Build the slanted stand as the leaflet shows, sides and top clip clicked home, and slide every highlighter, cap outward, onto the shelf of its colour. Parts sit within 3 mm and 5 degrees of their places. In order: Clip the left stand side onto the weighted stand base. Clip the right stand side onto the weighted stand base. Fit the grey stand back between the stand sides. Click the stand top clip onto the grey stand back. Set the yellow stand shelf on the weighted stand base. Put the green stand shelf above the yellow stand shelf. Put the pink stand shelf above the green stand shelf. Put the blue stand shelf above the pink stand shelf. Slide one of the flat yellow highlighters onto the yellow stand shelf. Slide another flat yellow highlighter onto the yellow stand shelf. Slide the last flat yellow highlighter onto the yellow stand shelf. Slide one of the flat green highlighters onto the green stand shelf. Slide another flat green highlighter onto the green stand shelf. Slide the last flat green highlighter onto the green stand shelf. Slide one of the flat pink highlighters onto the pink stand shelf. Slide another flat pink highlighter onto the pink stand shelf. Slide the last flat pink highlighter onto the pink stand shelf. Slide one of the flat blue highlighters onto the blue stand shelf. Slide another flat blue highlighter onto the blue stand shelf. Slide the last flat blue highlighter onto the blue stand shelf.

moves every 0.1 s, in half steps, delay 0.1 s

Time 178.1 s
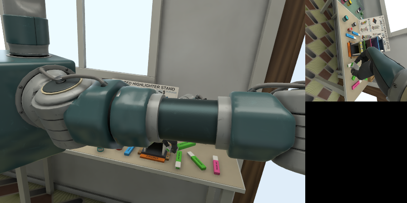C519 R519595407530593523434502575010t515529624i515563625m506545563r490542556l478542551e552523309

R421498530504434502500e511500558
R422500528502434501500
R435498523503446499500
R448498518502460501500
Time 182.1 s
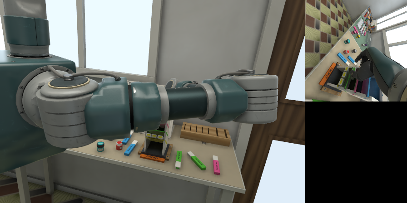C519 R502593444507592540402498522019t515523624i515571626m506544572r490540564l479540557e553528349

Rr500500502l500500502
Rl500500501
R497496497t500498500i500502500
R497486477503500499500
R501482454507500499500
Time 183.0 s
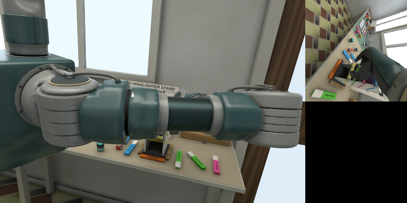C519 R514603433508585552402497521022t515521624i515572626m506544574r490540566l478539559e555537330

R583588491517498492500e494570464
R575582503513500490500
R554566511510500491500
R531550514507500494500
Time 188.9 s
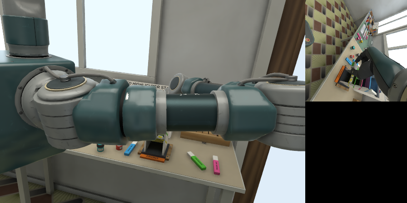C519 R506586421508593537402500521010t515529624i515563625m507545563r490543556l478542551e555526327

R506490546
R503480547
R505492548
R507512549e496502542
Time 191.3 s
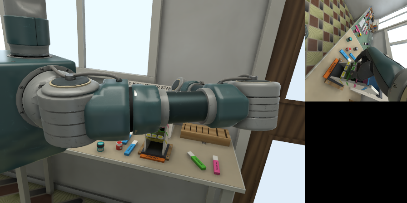C519 R509593443508592537402500521020t516522624i515571625m506544574r490540565l479539560e553530347

R488458459499500497500
R489422466e501458468
R492394488501498498500e497450483
R497384503e494450495
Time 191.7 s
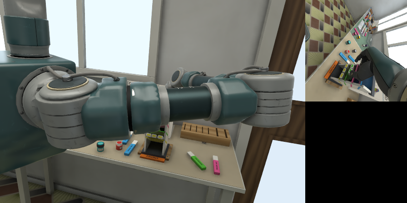C519 R508578437509592538402501520020t516522624i515571625m506544574r490540566l478539560e554522341

R499390508499500502500e492458503
R497412507499502502500e492466503
R496438505
R497466503
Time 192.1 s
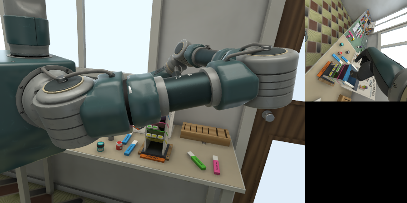C519 R508559439509592537402501521020t516522624i515571625m506544574r490540566l478539560e552514341

hold
hold
R496502500
B500499500
B502496505
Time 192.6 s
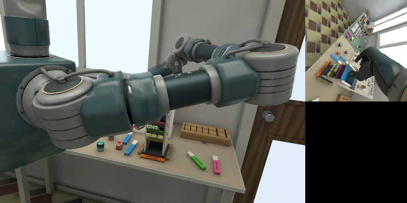C519 R508557439509592537402501521020t516522624i515571625m506544574r490540566l478539560e552514341

B507490516
R500500500 B512482528
B517475540
B521470549
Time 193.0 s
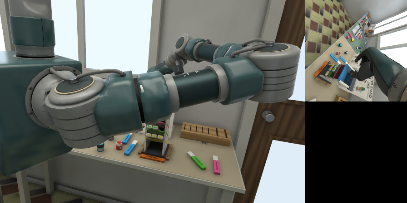C519 R508557442507592538401501515020t516522624i515571625m506544574r490540566l478539560e557514345

B525465558
B529460565
B532457571
B533455575
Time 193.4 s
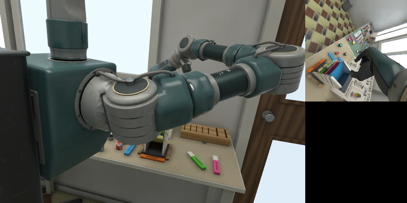C519 R509557454499592538400501495020t516522624i515571625m506544574r490540566l478539560e578514372

B534454578
B535453579
B535454577
B533456574
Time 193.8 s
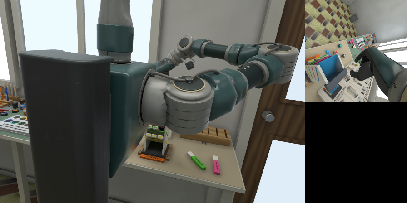C519 R507557468490592537404501471020t516522624i515571625m506544574r490540566l478539560e593514404

B531458570
B528461564
B525466557
B520472548
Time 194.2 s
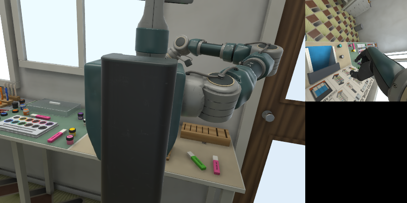C519 R503558479483592534412501453020t516522624i515571625m506544574r490540566l478539560e599514432

B516477537
B511483526
B506491515
hold
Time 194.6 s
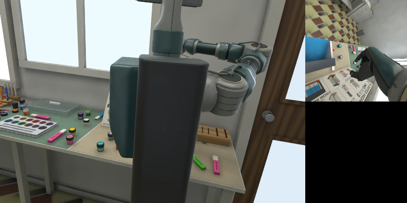C519 R501558483480592532416501446020t516522624i515571625m506544574r490540566l478539560e601513445

hold
hold
hold
hold
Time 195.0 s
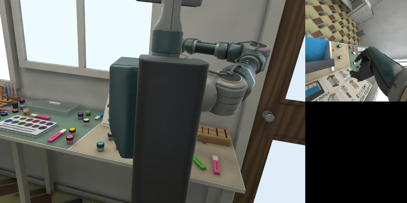C519 R500557483480592533416501446020t516522624i515571625m506544574r490540566l478539560e600513445

hold
hold
hold
R524504491493500497500t500499500i500502500
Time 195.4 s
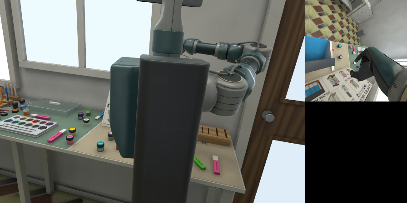C519 R500557483480592532416501446020t516522624i515571625m506544574r490540566l478539560e601514445

R554510487485502493500
R584514483477504492500e543514469
R599520479469504491500e543518467
R605526477463504490500e541524468
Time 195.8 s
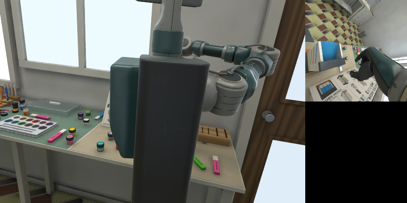C519 R517561479486597517415497448022t516522624i515573626m506544574r490540566l478539560e609517439

R605534477459506488500e535524470
R599546474456506485500e528526476
R591560473455508484500e521528483
R578580473455508482500e511534494
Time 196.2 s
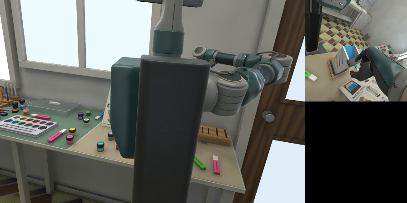C519 R540571473495599487412489455022t516522624i515573626m506544574r490540566l478539560e616522433

R563594471457508479500e503536503
R544604471462506477500e491534516
R529610474469504477500e483536523
R520616476473504477500e479544528
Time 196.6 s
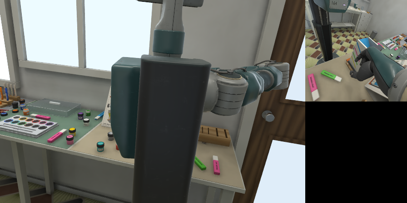C519 R551592466509591459408492462022t516522624i515573626m506544574r490540566l478539560e615530436

R514618478475502478500e470548533
R510612483478500481500e466550533
R506600487483500484500e465548530
R501578492490502489500e470540524
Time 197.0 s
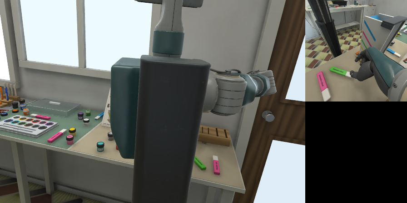C519 R555616462521580444407498463022t516522624i515573626m506544574r490540566l478539560e608541442

R498556495494500493500e475530517
R498528495497500497500
R499508497
hold
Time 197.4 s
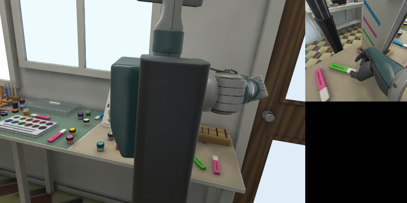C519 R555624461523577441407500464022t516522624i515573626m506544574r490540566l478539560e605545444

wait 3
R496498498
R496496498
hold
hold
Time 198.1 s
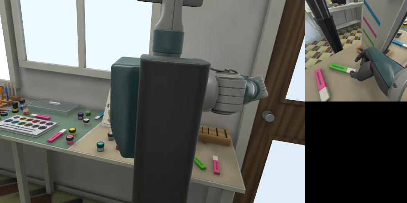C519 R554623461523578441407500464022t516522624i515573626m506544574r490540566l478539560e605545445

hold
R505516494500498500500
R511534490
R511540490500498500500
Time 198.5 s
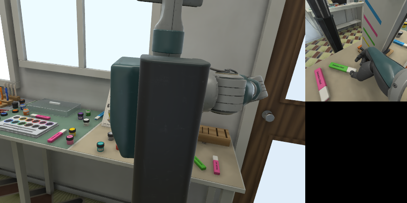C519 R556627460523578441407500463022t516522624i515573626m506544574r490540566l478539560e604546444

R507536494
R502534496
R499530497
R498516499
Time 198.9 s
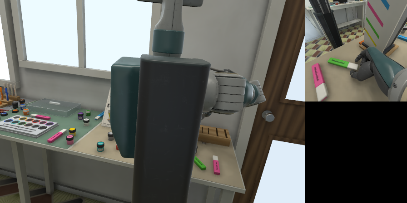C519 R557634460524578441407500463022t516522624i515573626m506544574r490540566l478539560e603550444

hold
Rt498499500
Rt498503500i499497500
Rt498505500i499495500
Rt499505500
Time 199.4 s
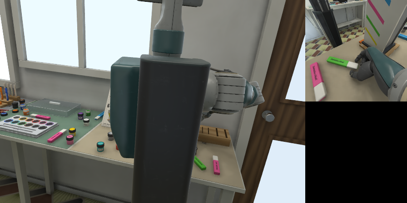C519 R557635460523578442407500463020t516523624i515572626m506544574r490540566l478539560e603551445

R499502497t499505500i500494500
Rt499504500i500493500
Rt499504500
Rt499505500i500492499
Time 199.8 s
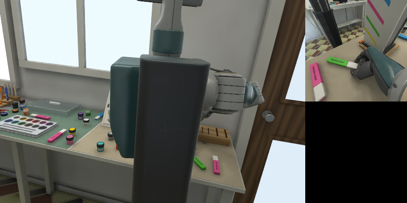C519 R557635460523578442407499462013t516528625i515567626m506544574r490540566l478539560e603551445

Rt499505500i500491499
Rt499502499i500494499
Rt499508497i501489497m500500498r500501499l501501498
Rt500514495i502484494m500500497r500500497
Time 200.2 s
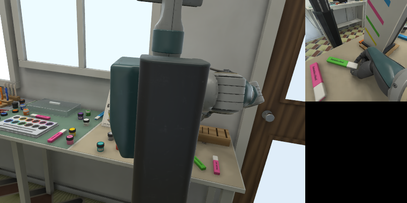C519 R557635460523578442407500462011t516528625i515565626m506544574r490540566l478539560e603551445

Rt501517495i503483494l501500497
Rt501518495m500500497r500500497l501500497
R499502497t501516495m500500497r500500497
Rm500500497r500500497l500500498e496496505
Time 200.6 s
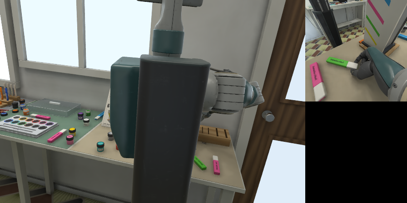C519 R557635460523578442407500463010t516529624i516563626m506544570r490540562l479539556e603551445

Rm500500497r500500497l500500498
hold
R499500497t500520494i502482494m500500497r500501497l500501498
R499492497t501522493i503479493m500500497l500501498
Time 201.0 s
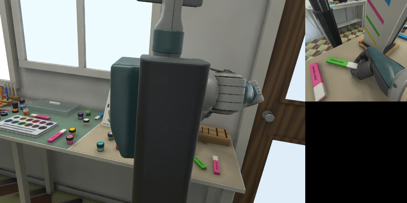C519 R557635460523578442407500463010t516529624i516563625m506544567r490540559l479540554e602551445

R499478497i503479492m500500497l500501498
R499452497t502519495i503481494m500500497r500501498l500501498
R498428495502496501500t501512497i501487496m500501498
R501414487501482507500t501510498i501490497l500501499e519458491
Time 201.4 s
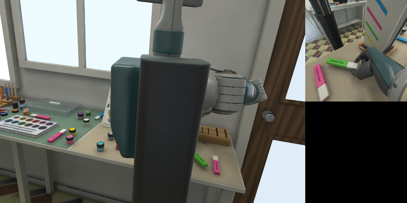C519 R557626460524578442408500462010t515529624i516564626m507544563r490541556l478541551e606546443

R502412477501466512500t501511497i501488497r499502499e514452493
R500422465503452517500t502514496i502486496e512460492
R500432452504442521500t502517495i502484495e510472493
R493440442504438526500t502518495i503482494e510474493
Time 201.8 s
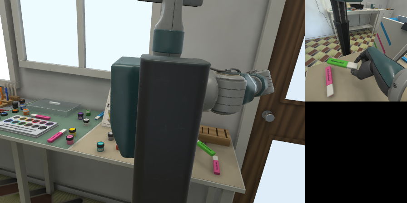C519 R558609454531583454426491433010t516529624i515564626m507545563r490543556l478542551e609537442

R485446436502438525500t502520494i503480493
R476450430500440524500t502522493i504478492
R468450429500440524500
R460452427500438524500e479482517
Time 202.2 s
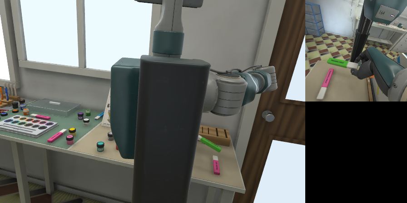C519 R554598440532590470466481408010t516530624i516564626m507545563r490543556l478542551e609533441

R451454428499438522500e468482527
R442456428497438521500e447484540
R437458430496436518500e430486550
R432460437499436517500e412484555
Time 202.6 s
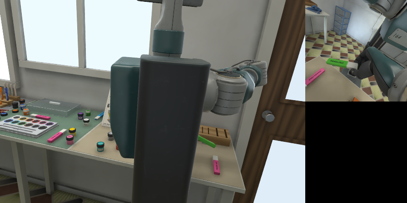C519 R544589427528594482509479403010t516530624i517564626m507545563r490543556l478542551e603530447

R429464444500436515500e396484556
R429468453501436513500e385480551
R430470464501436513500
R434474477502436514500e381464526
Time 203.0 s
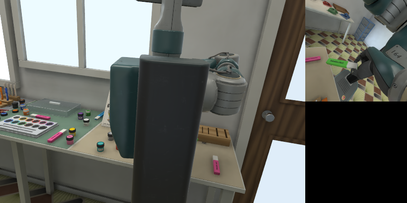C519 R527581416522598497561484423010t516530624i517564626m507545563r490543556l478542551e573525461

R439478490504436515500e392446511
R446482502506438516500e411440498
R455484513504440515500e436444491
R466488518503450512500t503515496i501484495e459452488
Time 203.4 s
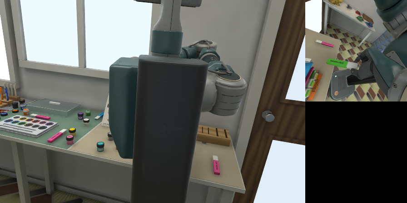C519 R516577417511599507589494454010t516530624i517564626m507545563r490543556l478542551e556515462

R476492515501464512500t502510498i500489497e480458487
R487496510501480507500e493472490
R495498502501492503500i501490497
Rt501511497
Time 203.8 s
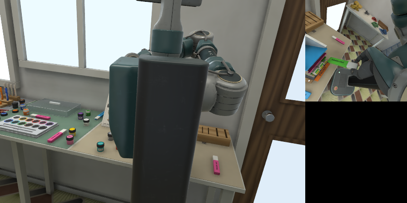C519 R512576420502600509597500476011t517529625i515564626m507545563r490543556l478542551e550506459

hold
hold
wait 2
R499502497
hold
